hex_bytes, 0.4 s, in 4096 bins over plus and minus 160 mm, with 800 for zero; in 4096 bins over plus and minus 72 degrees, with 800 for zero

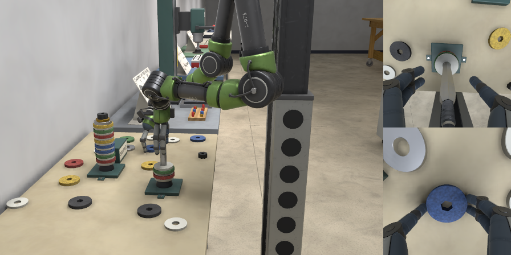R -185 615 1732, 0 100 0, 58 0 81, 70, tips 0 -45 146, 12 42 147, -12 41 147. L -103 467 1328, 0 100 2, 13 -2 99, 84, tips 0 51 145, 12 -50 147, -12 -49 147. Base. Camera 631, 0 29 96, 100 1 0

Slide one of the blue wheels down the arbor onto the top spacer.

8018047938008008009238008107F98007DE7F28007EA7FB803809742800800800563800800800800800800800800800800800800
